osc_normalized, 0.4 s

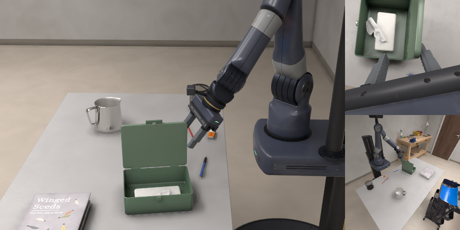R 404 242 174, 57 7 -82, 46 -86 24, 56. Camera 368 1576 887, 5 -90 -43, -100 -6 -1

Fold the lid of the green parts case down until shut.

[0.038, 0.269, -0.126, -0.232, -0.029, 0.337, -0.03]
